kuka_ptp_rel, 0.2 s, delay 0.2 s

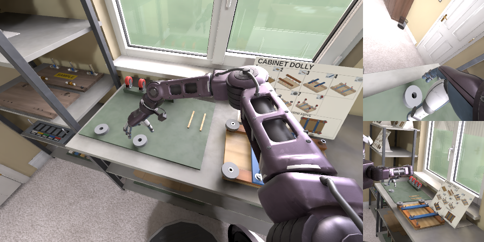R joints 90 21 -108 81 121 -43 -47, 506 46 87, -1 0 -100, -1 100 0, 76, tips 12 -5 105, 20 84 106, 5 83 105, -9 34 55, -18 33 50. Torso joints 580. Base. Head -15 49. Camera 127 -21 558, 63 -17 -75, -26 -97 0

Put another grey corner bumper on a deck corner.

PTP_REL {A1 -0.20, A2 -0.65, A3 0.24, A4 -1.01, A5 0.12, A6 -0.33, A7 -0.25}
